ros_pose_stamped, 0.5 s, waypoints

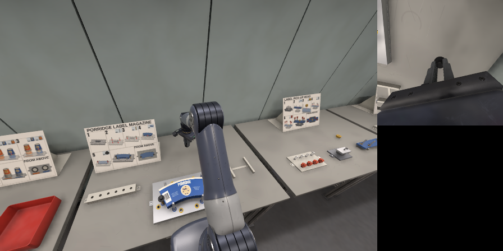R 608 -5 971, 1 0 -100, 83 56 1, 16. Base. Head -14 39. Camera 25 132 1623, 75 -19 -63, -25 -97 0
pose: {position: {x: 0.6084, y: -0.0051, z: 0.9713}, orientation: {x: 0.470, y: 0.883, z: 0.002, w: 0.003}}
gripper: {position: 0.0163}
base: {forward: 0.0000, left: 0.0000, turn_left: 0.000}
head: {pan: -0.250, tilt: 0.680}

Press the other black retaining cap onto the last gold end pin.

pose: {position: {x: 0.4812, y: -0.0276, z: 1.0216}, orientation: {x: 0.181, y: 0.984, z: 0.000, w: 0.002}}
gripper: {position: 0.0002}
base: {forward: 0.0001, left: -0.0002, turn_left: 0.000}
